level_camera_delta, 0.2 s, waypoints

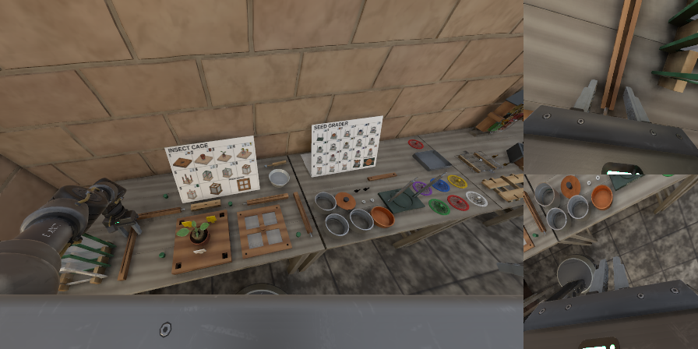R 601 472 82, 0 94 34, 100 0 0, 11. L -604 808 288, 5 97 -25, -98 0 -21, 48. Base. Head 0 52. Camera 827, 0 79 62, 100 0 0

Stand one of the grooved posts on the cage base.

R500500500 L500500500500499500461 B500500499
